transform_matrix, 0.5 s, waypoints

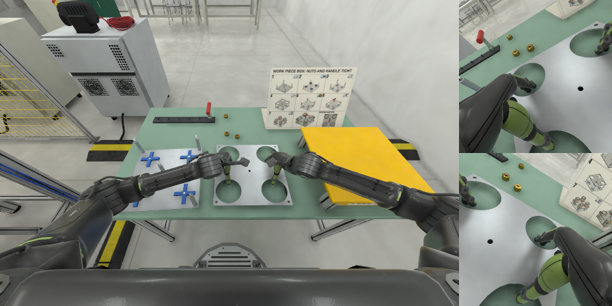R 450 -179 23, 0 20 -98, 100 1 0, 96, tips 15 -11 123, 24 103 125, 6 104 125, -10 40 66, -21 39 59. L 449 2 23, -1 -20 -98, -100 0 1, 96, tips 15 10 124, 24 -104 125, 7 -104 126, -10 -40 66, -22 -39 59. Base. Head 0 52. Camera 98 -1 591, 62 0 -79, 0 -100 0
right matrix: -0.005 1.000 -0.004 0.450 0.981 0.006 0.196 -0.179 0.196 -0.003 -0.981 0.023; gripper: 0.096; thumb: 0.015 -0.011 0.123; index: 0.024 0.103 0.125; middle: 0.006 0.104 0.125; ring: -0.010 0.040 0.066; little: -0.021 0.039 0.059
left matrix: 0.003 -1.000 -0.011 0.449 -0.979 -0.001 -0.203 0.002 0.203 0.011 -0.979 0.023; gripper: 0.096; thumb: 0.015 0.010 0.124; index: 0.024 -0.104 0.125; middle: 0.007 -0.104 0.126; ring: -0.010 -0.040 0.066; little: -0.022 -0.039 0.059
base: 0.000 0.000 0.000
head: -0.001 0.902

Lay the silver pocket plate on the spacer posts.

right matrix: -0.005 1.000 -0.004 0.450 0.981 0.006 0.196 -0.180 0.196 -0.003 -0.981 0.022; gripper: 0.073; thumb: 0.015 0.004 0.124; index: 0.024 0.093 0.125; middle: 0.006 0.092 0.125; little: -0.021 0.039 0.060
left matrix: 0.004 -1.000 -0.010 0.449 -0.979 -0.002 -0.204 0.002 0.204 0.011 -0.979 0.022; gripper: 0.074; thumb: 0.015 -0.004 0.125; index: 0.024 -0.090 0.126; middle: 0.007 -0.093 0.126; ring: -0.010 -0.041 0.065; little: -0.021 -0.039 0.059
